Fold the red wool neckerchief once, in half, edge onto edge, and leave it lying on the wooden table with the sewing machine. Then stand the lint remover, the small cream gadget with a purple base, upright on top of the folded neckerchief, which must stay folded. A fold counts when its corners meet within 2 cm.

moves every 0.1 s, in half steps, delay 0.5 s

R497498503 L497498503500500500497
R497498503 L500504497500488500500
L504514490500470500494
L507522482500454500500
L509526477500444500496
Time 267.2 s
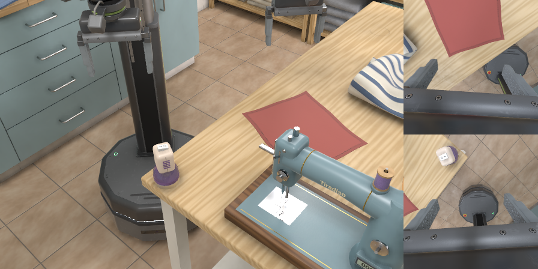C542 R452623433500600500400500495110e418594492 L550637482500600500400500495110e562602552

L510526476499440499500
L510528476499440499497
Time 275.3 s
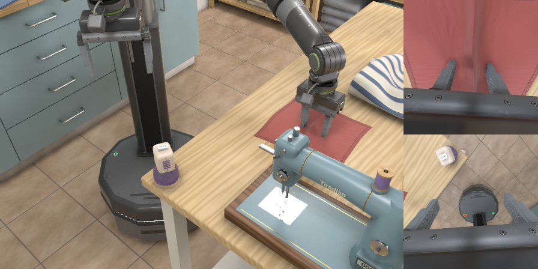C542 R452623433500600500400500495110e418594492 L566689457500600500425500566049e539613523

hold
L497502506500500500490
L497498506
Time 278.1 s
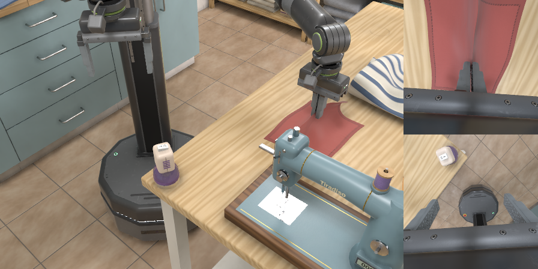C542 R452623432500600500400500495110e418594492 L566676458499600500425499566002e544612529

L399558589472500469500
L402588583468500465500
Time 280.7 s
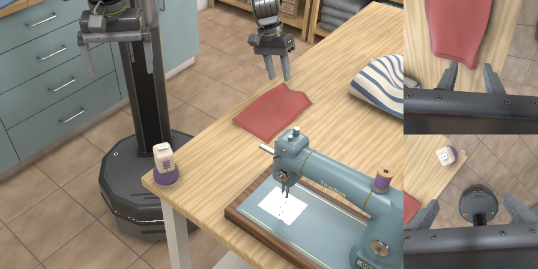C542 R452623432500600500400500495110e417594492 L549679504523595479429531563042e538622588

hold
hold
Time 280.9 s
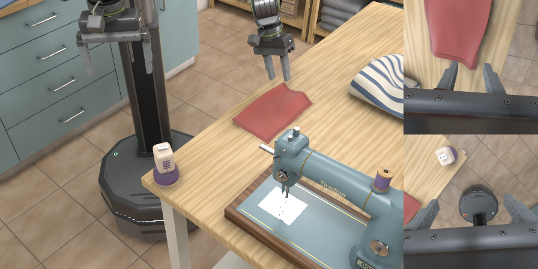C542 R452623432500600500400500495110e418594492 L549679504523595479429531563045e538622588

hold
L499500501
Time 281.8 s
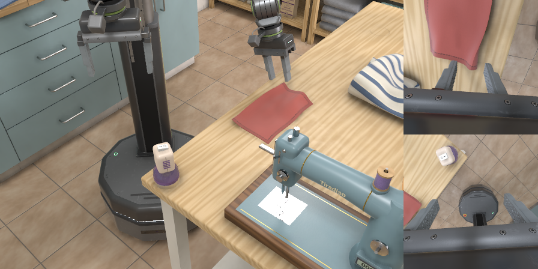C542 R452623432500600500400500495110e418594492 L549679503523595479429531563045e538622588

L497502503500500500460
hold
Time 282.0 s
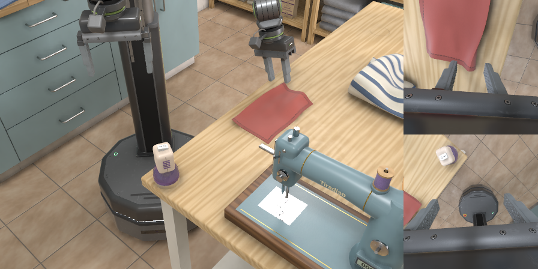C542 R452623433500600500400500495110e418594492 L549683504518597484427524564045e538623586

hold
L499498501500500500470
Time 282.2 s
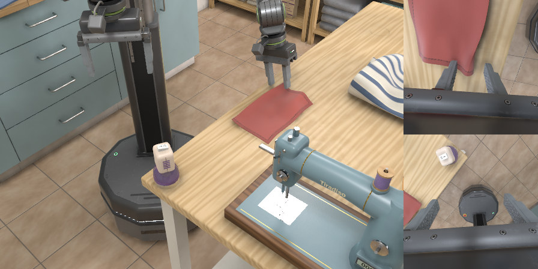C542 R452623432500600500400500495110e418594492 L549686503515598486427521565045e537623584

hold
hold
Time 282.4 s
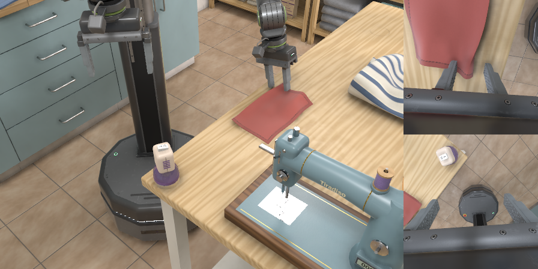C542 R452623432500600500400500495110e418594492 L549687503515598486427521565044e537624584

L497498503497500497500
L491492508489500486500
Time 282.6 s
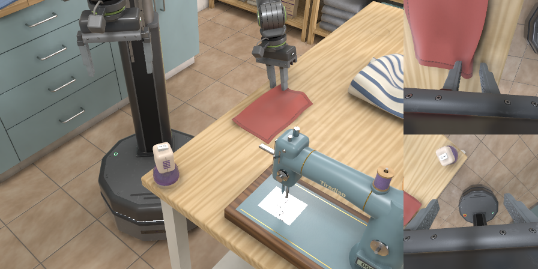C542 R452623433500600500400500495110e418594492 L549687504515598486427521565022e537624584

L484488513479500476500
L482494515476500473500
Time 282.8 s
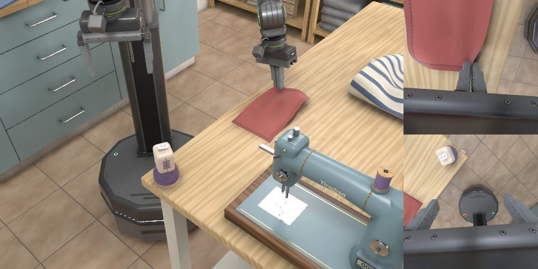C542 R452623433500600500400500495110e418594492 L549687503515598486427520565002e537624584

L484502515479500476524
L491502508487500484500
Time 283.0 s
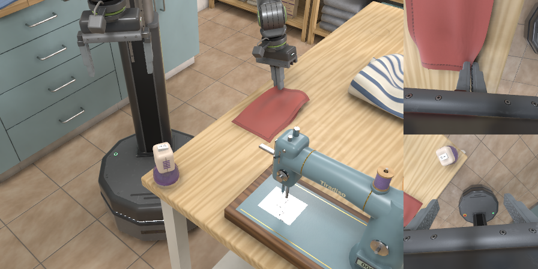C542 R452623432500600500400500495110e418594492 L549687504516598485427522565002e537624584

L497500503
hold
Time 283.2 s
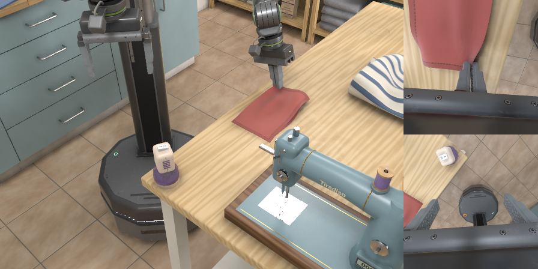C542 R453623432500600500400500495110e418594492 L548686505524594478429533562002e532625590

hold
hold
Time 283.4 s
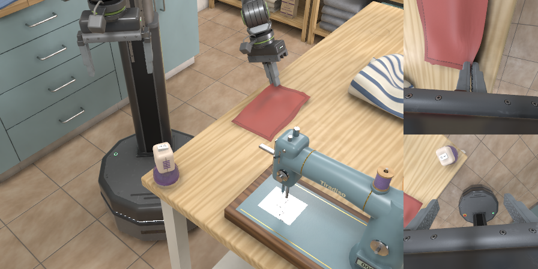C542 R452623433500600500400500495110e418594492 L546686506531591472432542560002e528626593

L496496504500500500503
L484486513
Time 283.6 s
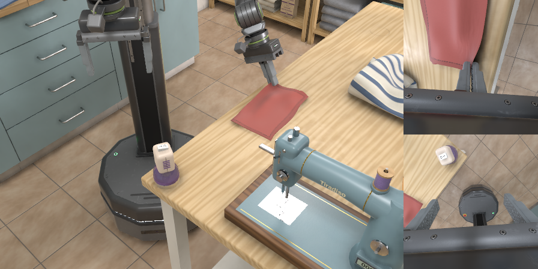C542 R452623433500600500400500495110e418594492 L546686507535588469434547558016e522627596

L479474518
L487458510503500503500
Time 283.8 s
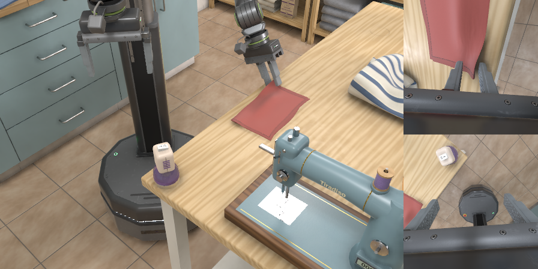C542 R453623432500600500400500495110e418594492 L546687506535588469434547558026e522627596

L500444497504496510500
L504446493499480518500
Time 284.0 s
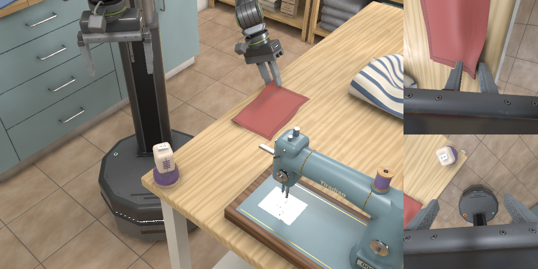C542 R452623432500600500400500495110e418594492 L546686506535588469434547558029e522627596

L500458494491462523500
L493464496487450527500
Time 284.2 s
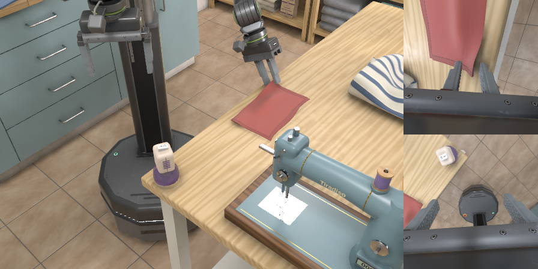C542 R452623433500600500400500495110e418594492 L544684508535588469434547559029e521627598

L487464499484446530500
L486466500484446530500
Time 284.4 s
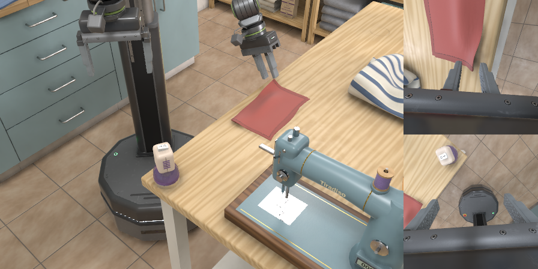C542 R452623433500600500400500495110e418594492 L543679509534589470433545559029e522626598

L487466499484444530500
L489466497484444530500
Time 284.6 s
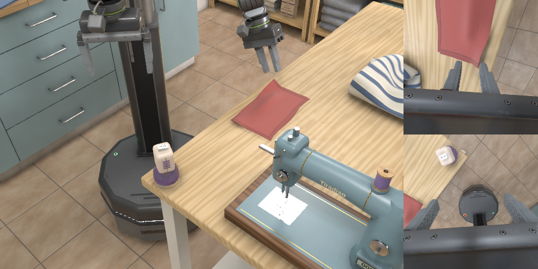C542 R453623432500600500400500495110e418594492 L544673507529592472420539547029e532622596

L492468497486446528500
L490472499489456525500
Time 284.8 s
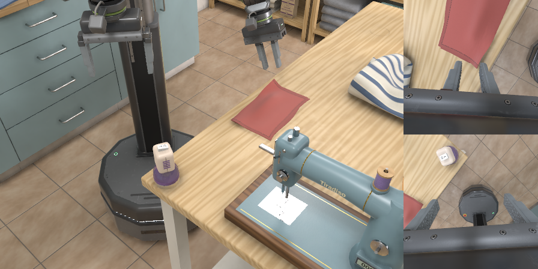C542 R453623432500600500400500495110e418594492 L543670507525593473411533532029e535621595

L492480500490468518500
L494488500493482510500
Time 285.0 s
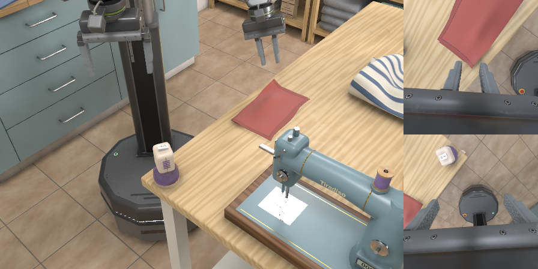C542 R452623433500600500400500495110e418594492 L541665507519594472402521505029e542616595

hold
L499498501500500500500
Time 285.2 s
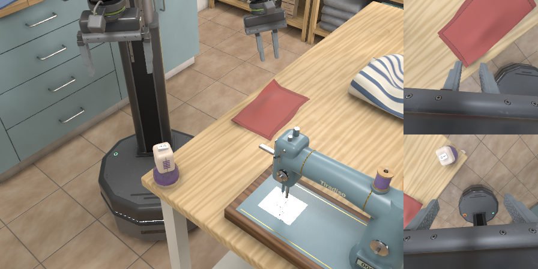C542 R452623433500600500400500495110e418594492 L541662506515594470402510483029e547612594

hold
hold
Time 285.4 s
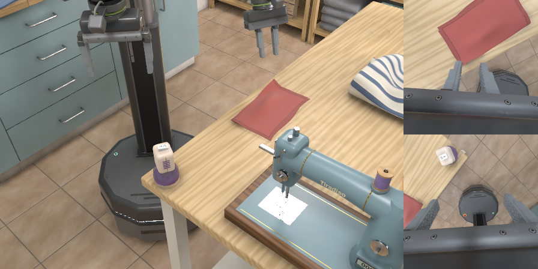C542 R453623432500600500400500495110e418594492 L540660506512594468405502470029e550609595

hold
L485496484499510499503
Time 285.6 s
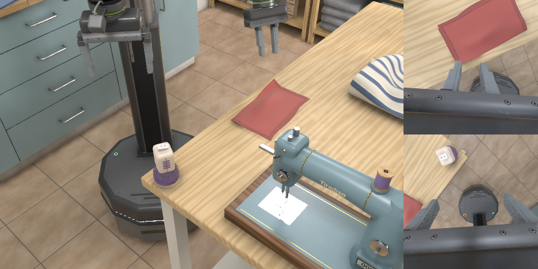C542 R452623433500600500400500495110e418594492 L540659506511594467405500468029e551609595

L470496462497520500509
L456496439497532503500
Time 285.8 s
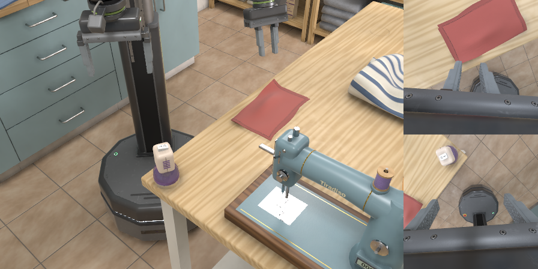C542 R452623433500600500400500495110e418594492 L540659506511594468405500468029e551609595

L445496422494542503515
L438496415494546503500
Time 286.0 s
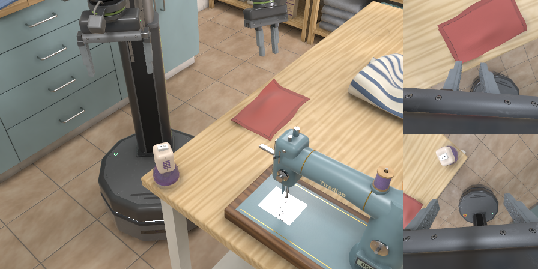C542 R452623432500600500400500495110e418594492 L540659506511594468405500468029e551609595

L435496412494548503514
L435494412494548503500
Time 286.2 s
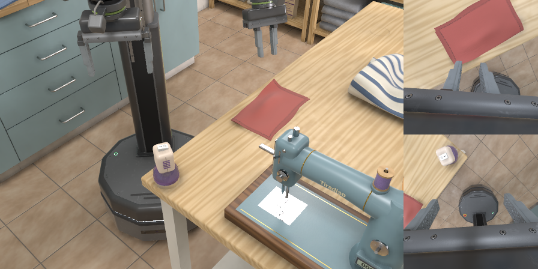C542 R452623433500600500400500495110e418594492 L537659501508594466403500475029e548613591

L437494413494548503505
L434494413494550503500
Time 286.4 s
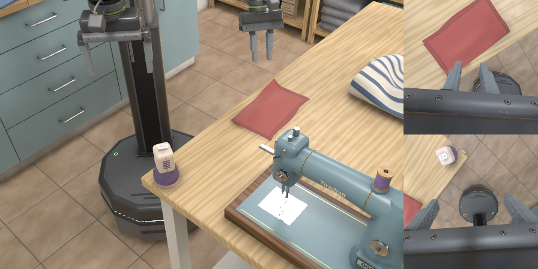C542 R452623433500600500400500495110e417594492 L531659493501593463400498491036e544619584

L434494413494550503506
L435494415494548503500
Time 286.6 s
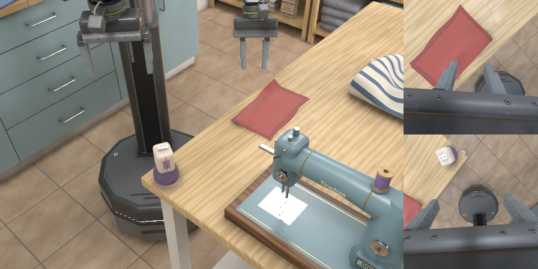C542 R452623432500600500400500495110e418594492 L524659482493592462401497510050e538625574

L437494413492548503506
L438494415492548503500
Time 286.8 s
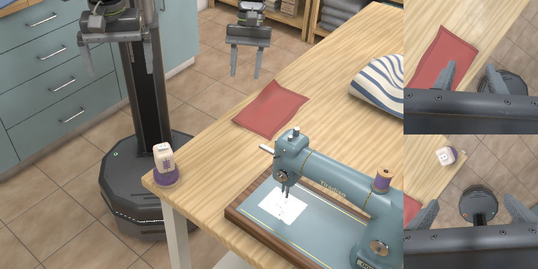C542 R452623432500600500400500495110e418594492 L517658472485591462404496528055e533629563

L438492418494548503506
L438492418494548503500
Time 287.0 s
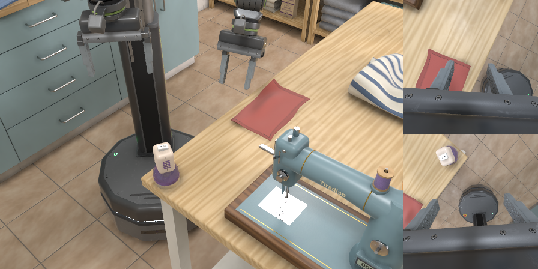C542 R452623432500600500400500495110e418594492 L510658462477590464411495546061e527631552

L438494418493548501505
L439494422493546501500
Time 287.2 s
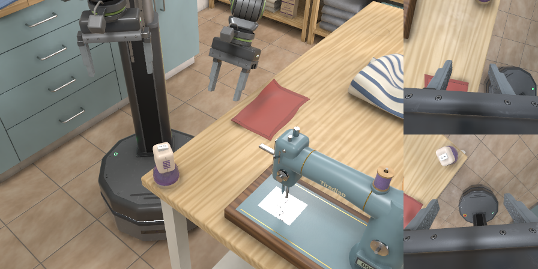C542 R452623432500600500400500495110e418594492 L503658452469589467422496562067e522630541

L447494429494540503500
L461494449496530501500
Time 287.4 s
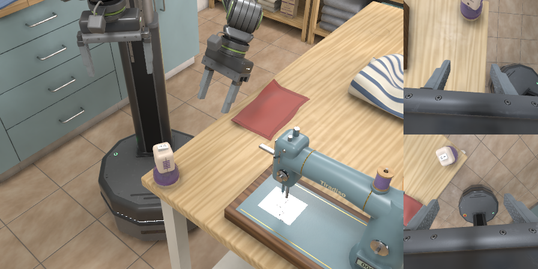C542 R452623432500600500400500495110e418594492 L498658445464588470431496573073e520629535

L475496472497520500500
L489496489
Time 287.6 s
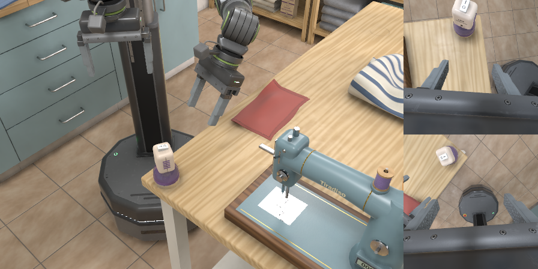C542 R452623432500600500400500495110e418594492 L489657433456587477450497587078e513623518

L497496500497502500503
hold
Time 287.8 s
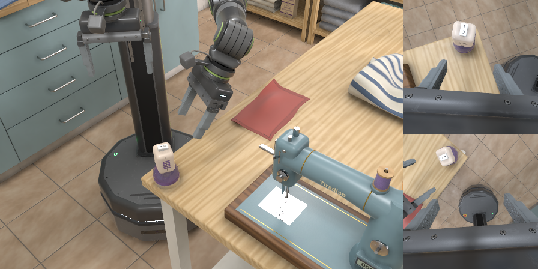C542 R452623432500600500400500495110e418594492 L483657424452586483465499594078e508617507

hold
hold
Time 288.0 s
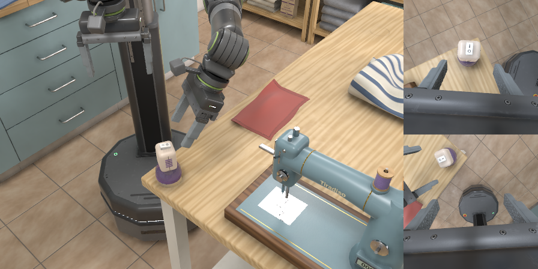C542 R452623432500600500400500495110e418594492 L480657420450586487473499596078e506613502

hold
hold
